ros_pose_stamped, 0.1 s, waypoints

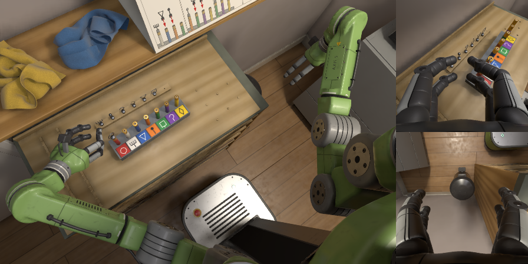R 389 -470 76, 0 0 -100, 0 100 0, 126, tips 18 -74 147, 18 74 147, -18 74 147, -18 -74 147. L 556 288 147, 48 -63 -61, -78 -62 2, 18, tips 18 17 147, 18 -17 147, -18 -17 147, -18 17 147. Base. Camera 252 188 894, 18 -21 -96, -56 -82 8
right_pose: {position: {x: 0.3886, y: -0.4701, z: 0.0756}, orientation: {x: 0.000, y: -1.000, z: 0.000, w: 0.000}}
right_gripper: {position: 0.1261}
right_thumb: {thumb_x: 0.0184, thumb_y: -0.0738, thumb_z: 0.1467}
right_index: {index_x: 0.0184, index_y: 0.0737, index_z: 0.1467}
right_middle: {middle_x: -0.0184, middle_y: 0.0737, middle_z: 0.1467}
right_ring: {ring_x: -0.0184, ring_y: -0.0737, ring_z: 0.1467}
left_pose: {position: {x: 0.5562, y: 0.2883, z: 0.1465}, orientation: {x: 0.810, y: -0.386, z: 0.394, w: 0.200}}
left_gripper: {position: 0.0180}
left_thumb: {thumb_x: 0.0184, thumb_y: 0.0168, thumb_z: 0.1468}
left_index: {index_x: 0.0184, index_y: -0.0171, index_z: 0.1465}
left_middle: {middle_x: -0.0184, middle_y: -0.0165, middle_z: 0.1467}
left_ring: {ring_x: -0.0184, ring_y: 0.0169, ring_z: 0.1468}
base: {forward: 0.0000, left: 0.0000, turn_left: 0.000}

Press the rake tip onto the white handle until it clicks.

right_pose: {position: {x: 0.3887, y: -0.4703, z: 0.0754}, orientation: {x: 0.000, y: -1.000, z: 0.000, w: 0.000}}
left_pose: {position: {x: 0.5955, y: 0.2830, z: 0.0895}, orientation: {x: 0.814, y: -0.315, z: 0.454, w: 0.179}}
left_gripper: {position: 0.0178}
left_thumb: {thumb_x: 0.0184, thumb_y: 0.0166, thumb_z: 0.1468}
left_index: {index_x: 0.0184, index_y: -0.0172, index_z: 0.1465}
left_middle: {middle_x: -0.0184, middle_y: -0.0169, middle_z: 0.1468}
left_ring: {ring_x: -0.0184, ring_y: 0.0171, ring_z: 0.1470}
base: {forward: -0.0003, left: -0.0001, turn_left: 0.001}
